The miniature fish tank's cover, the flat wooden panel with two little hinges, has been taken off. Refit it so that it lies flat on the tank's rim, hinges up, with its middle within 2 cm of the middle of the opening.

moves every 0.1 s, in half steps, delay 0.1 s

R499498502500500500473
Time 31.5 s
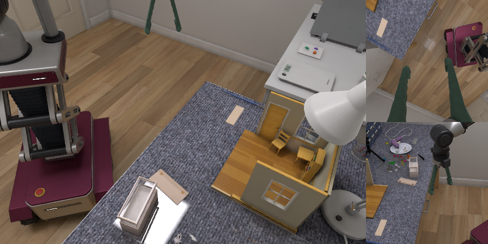C547 R486616467500600500403500476096e405519474

R501506489498498499500
R505518471497498498460
R508530445495494497471
R515540421491490495462
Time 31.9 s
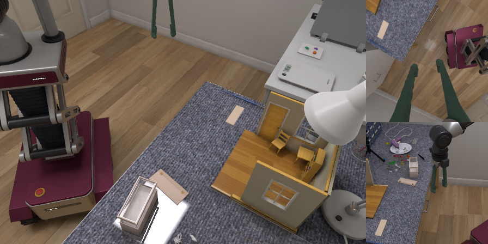C547 R487619463501600499403501474046e405520473

R518544409488488493500
R517546406486488492500
R516546403484486491500
R518544404483484490500
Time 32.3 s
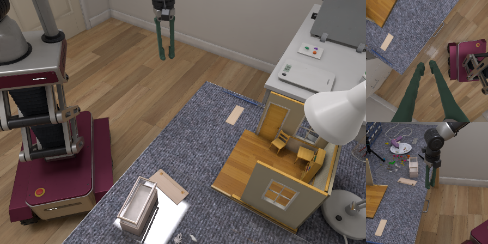C547 R491629442507599491406503465014e409523467

R518544404481482489500
R518542404481482489500
R518542404482482487500
R520542405482482487500
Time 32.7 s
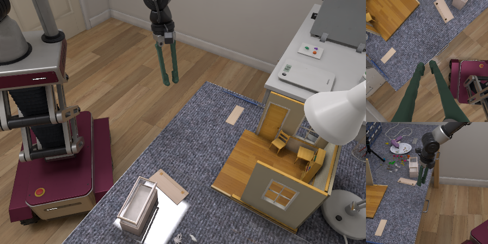C547 R496639420516597479412504453014e414528461

R517544406481482489500
R517544406479482488500
R520542405482482487500
R520542405482482487500
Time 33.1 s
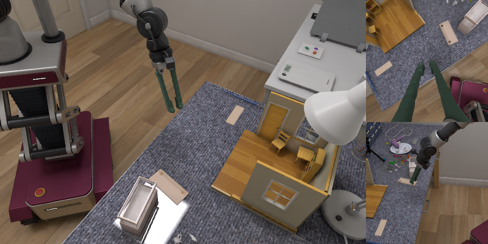C547 R500649399527591469420504440014e418534454

R518542404483484490500
R518544404483486490500
R520544405485486489500
R519544407487488490500
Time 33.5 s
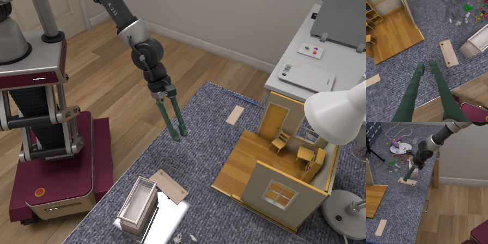C547 R504659377537585463427502431014e422543443

R517546406490490494500
R518548409493494496500
R516550408
R517552410
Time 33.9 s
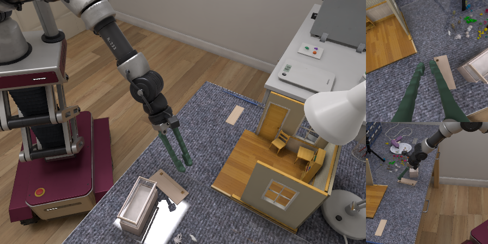C547 R509669356542582460432500427014e424557428

R513550425499498497500
R508546442
R504534465
R502524485
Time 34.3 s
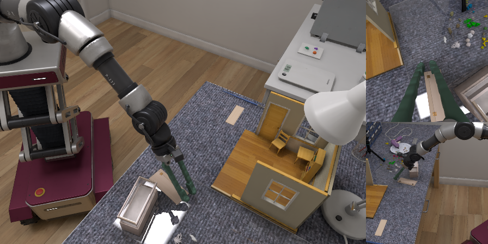C547 R511680340542581461432500427014e422576413

R500512500
R499504506
hold
hold
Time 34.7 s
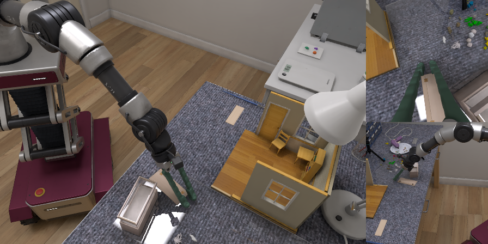C547 R512683339543581460432500427014e422581410

R499498506
hold
hold
R495500509
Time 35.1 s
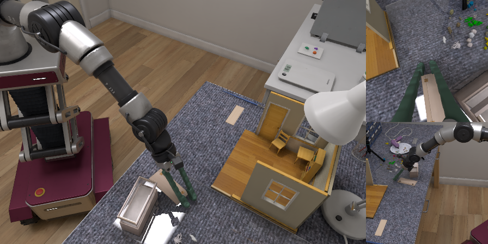C547 R512683339543581460432500427014e422581411

R492502509
R490500513498500499500
R488498516
R486500520502500504500
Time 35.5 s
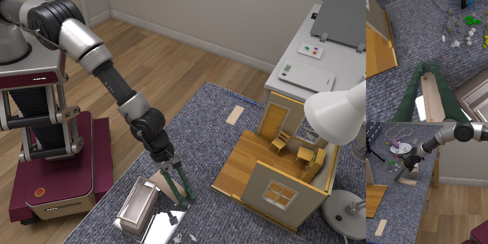C547 R510683340543581460432500427014e422579411

R485500519506500506500
R483500518508500507500
R481498521507500508500
R478498527510500510500
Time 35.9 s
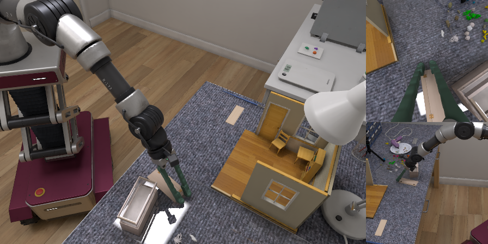C547 R507684342540584463432500427014e422577411

R474500529512500511500
R469500531513500514500
R467502534513500517500
R465502537515500518500
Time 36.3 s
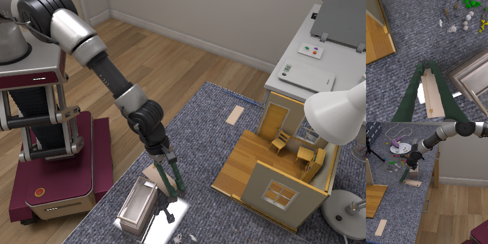C547 R502683348532590470432500427014e420573410

R463502536516500516500
R464502535516500516500
R463502536515500518500
R465502537515500518500
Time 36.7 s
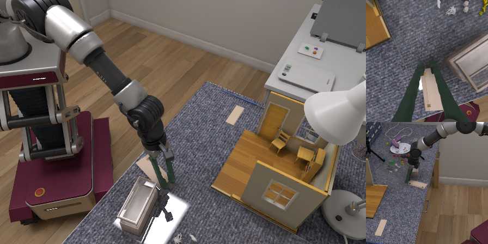C547 R494684354520596481431500427014e418571408

R466502536516500516500
R468502532514500515500
R472502528511500513500
R481502521508500509500
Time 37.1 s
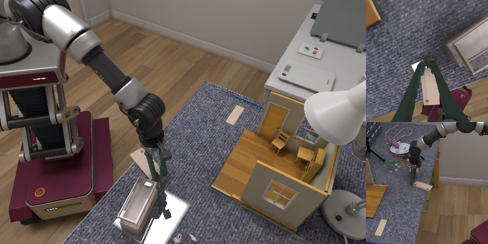C547 R487684361509599492431500427014e417570408

R488502514506500506500
R492500507
R495500504
hold
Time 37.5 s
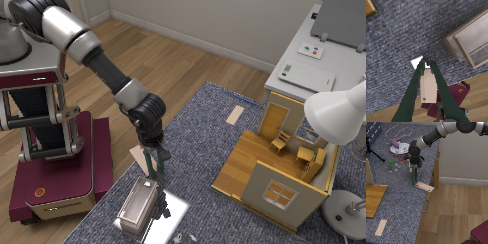C547 R485684363506600495431501427014e417571407

hold
R492484509
R485470519499498502540
R469468542499498502540
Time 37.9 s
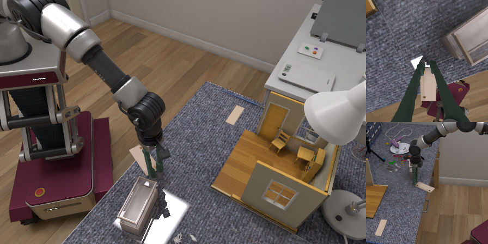C547 R484682364505600496432500427014e417569407

R451478566501498503540
R441490579502498504530
R439502578502498504500
R449512570502498504500
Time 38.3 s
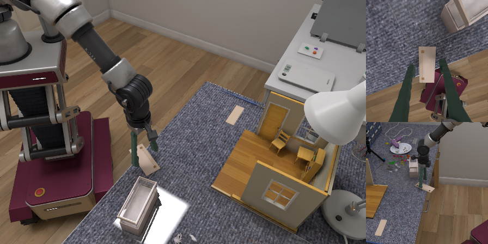C547 R474679377504600496433500426068e413554412

R459516555502498504500
R473518535
R485516519
R494510510
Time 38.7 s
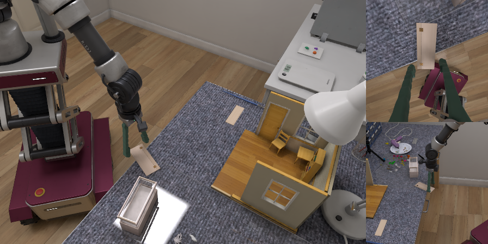C547 R466683387503600497434500425068e413548416

hold
hold
hold
hold
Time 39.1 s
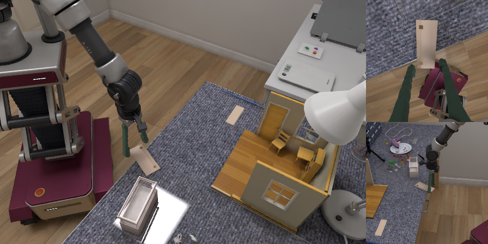C547 R466684388502600498434500425068e413549416

hold
R498498503
hold
hold
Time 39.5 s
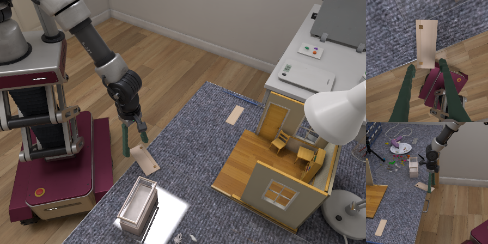C547 R465683388502600498434500425068e413549416

R500498504
hold
hold
R499506502
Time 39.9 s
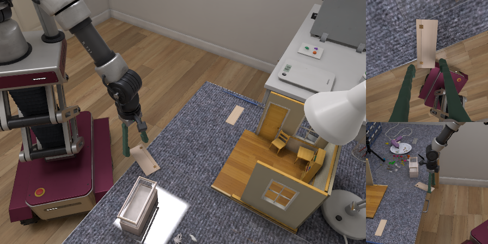C547 R466683388502600498434500425068e413549416

R500514504501502498500
R500516504
R499514502
R492508498
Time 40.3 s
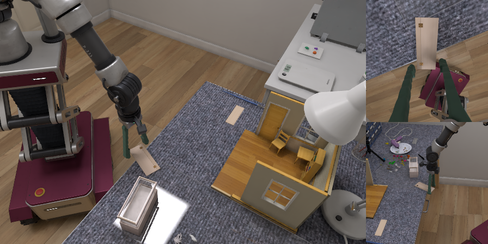C547 R466686388503600498433501426068e414550416

R484502496
R479498493
R480498491
R483498493
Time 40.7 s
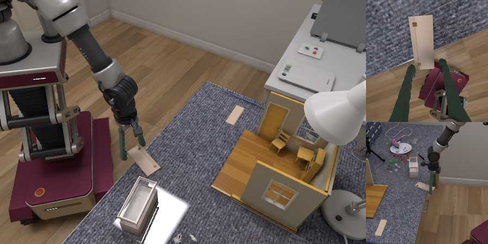C547 R462687386503600498433501426068e413550414

R489498496
R494498499
hold
hold
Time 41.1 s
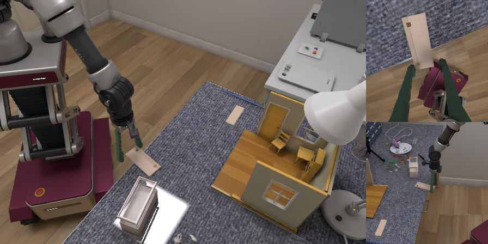C547 R460687385503600498433501426068e411550413

R506500506500502500500
R512500507502504501500
R513500505502506501500
R511498501
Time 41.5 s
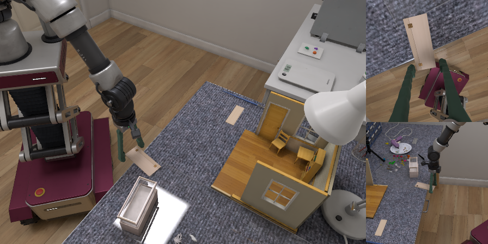C547 R462687386503600499431501427068e412550413

R506498501500502500500
hold
hold
R499498502498500499480
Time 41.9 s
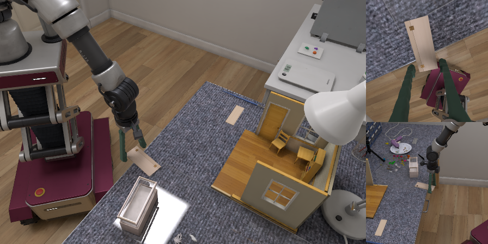C547 R463687385502600499430501428068e413551413

hold
hold
hold
hold
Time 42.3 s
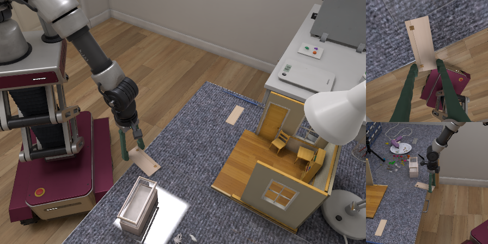C547 R463687385503600499430501428052e413551413

hold
R499476502
R500450500500502500500
R502420497502508501500
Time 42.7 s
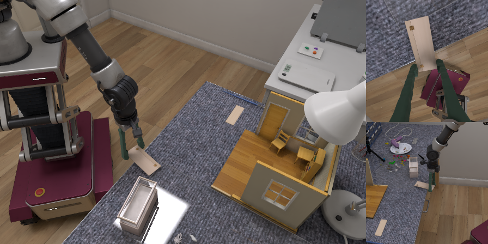C547 R463684385503600499430501429052e412550414

R506406490502518501500
R508406482502528501500
R508420477503534502500
R510434474504538500500
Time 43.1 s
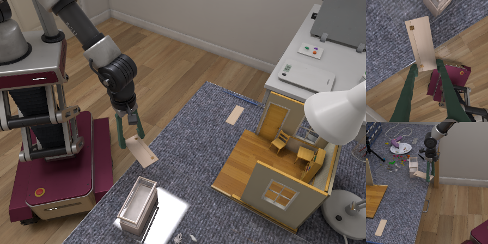C547 R465665382503600499420502441052e407540417

R513442468503538499500
R513452466503538499500
R515460462503538499500
R516468456503538499500
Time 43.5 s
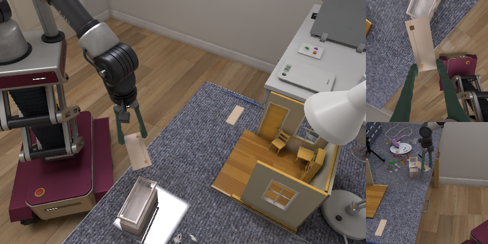C547 R468653374503600502406503467052e405537417

R518474453503536499500
R519480451503536499500
R518486448502538501500
R519496446502538501500
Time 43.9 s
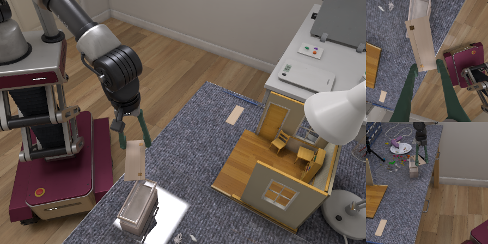C547 R472648363503600504400504494052e407543414

R522506446501538498500
R520520445501536498500
R519530446501532498500
R512538459501526498500
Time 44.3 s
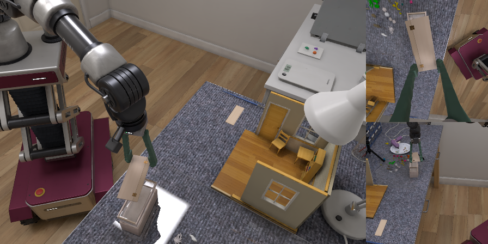C547 R477651350504600505403503522052e411557407

R504544477500518500500
R497538494500508500500
R494528503
R492512507
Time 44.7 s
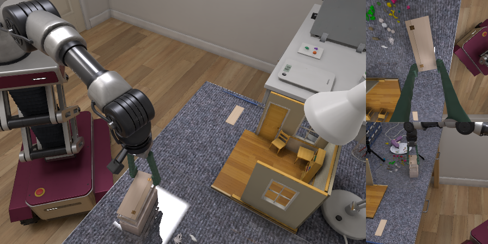C547 R480659344504600505406502533052e414575401

hold
hold
R491502511497502498500
R491506511495502497500
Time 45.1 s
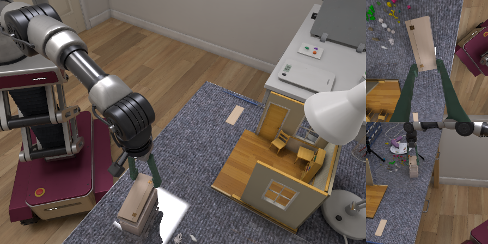C547 R480660343505600505406503533052e414578401

R490506510495500497500
R491506508497500498500
R493506508
hold
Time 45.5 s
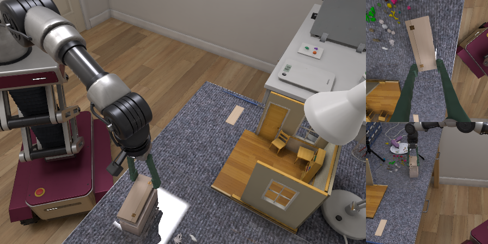C547 R480662343506600502406505534052e413572402

R495502509
hold
hold
R492498509
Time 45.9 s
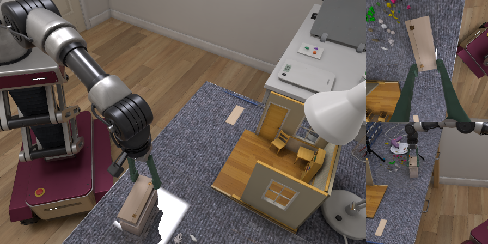C547 R480663343506600502406505534052e414573402

hold
hold
R493498508498500499515
R493498508498500499512
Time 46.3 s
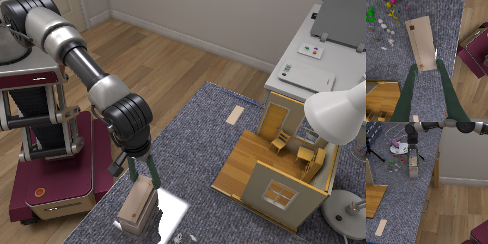C547 R480663343506600502406505534053e414573402

hold
hold
R493496508500500500513
R491482511
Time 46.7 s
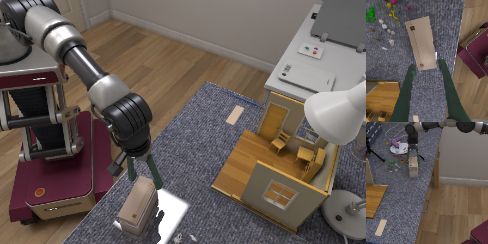C547 R480663343507600502406506534064e413572402

R489464512500500500531
R482440520
R471428527
R465432533
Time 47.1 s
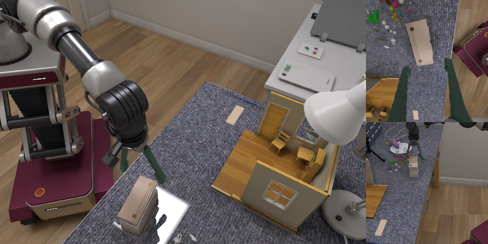C547 R478654345507600502406506534096e412565404

R465446533500500500500
R471464527
R479478520500500500500
R488490514
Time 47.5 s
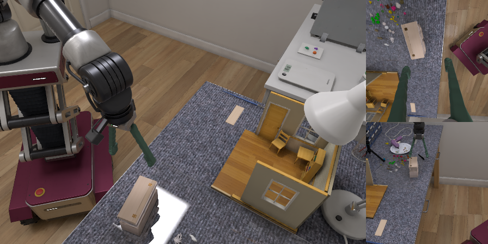C547 R471644351507600502406506533096e406547409

R496496507
hold
hold
hold
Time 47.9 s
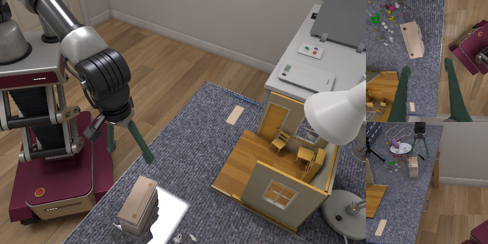C547 R470643351507600502406506533096e406545410

hold
hold
hold
hold
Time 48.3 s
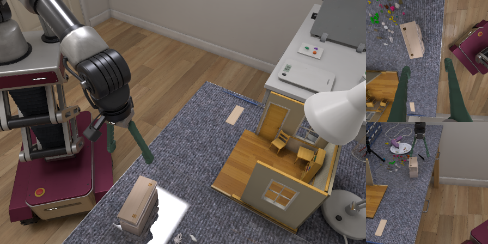C547 R470643351507600502406506533096e406545410

hold
hold
hold
hold
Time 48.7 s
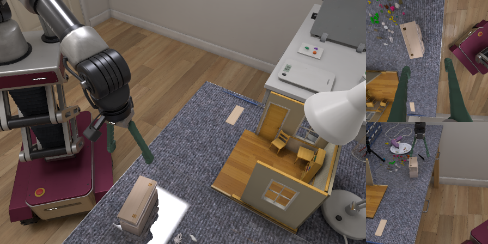C547 R470643351507600502406506534096e406545410

done
